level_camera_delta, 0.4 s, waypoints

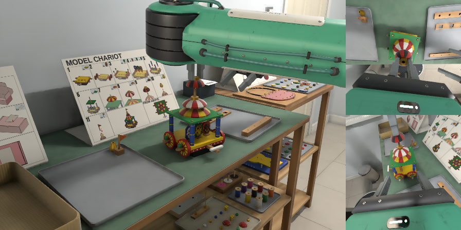R 197 254 1021, -69 54 -49, -58 0 81, 75. L 67 201 923, 1 100 0, 81 -1 58, 23. Base. Camera 436, 0 33 94, 100 0 0

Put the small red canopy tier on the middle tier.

L500512500500500500478 B500500500
